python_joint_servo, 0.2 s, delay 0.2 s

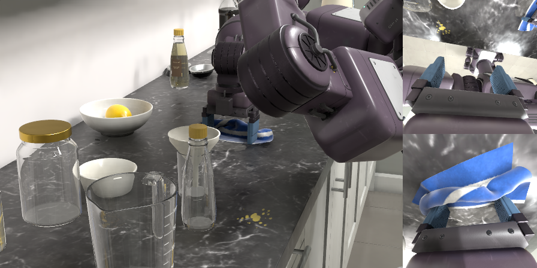R joints 128 46 -82 111 -84 84 8, 607 26 14, 1 -1 -100, -100 8 -1, 94. L joints 133 97 -42 129 138 -115 79, 456 266 287, 0 0 -100, 0 -100 0, 94. Torso joints 87. Camera 195 1401 488, 31 -90 -31, -94 -33 -1
right.servo_j([2.238, 0.806, -1.429, 1.945, -1.469, 1.473, 0.139])
right.gripper.move(0.094)
left.servo_j([2.314, 1.685, -0.730, 2.250, 2.412, -2.013, 1.372])
left.gripper.move(0.094)
torso.move(0.087)

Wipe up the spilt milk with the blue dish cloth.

right.servo_j([2.215, 0.923, -1.430, 2.052, -1.469, 1.464, 0.129])
left.servo_j([2.317, 1.684, -0.729, 2.248, 2.413, -2.015, 1.374])
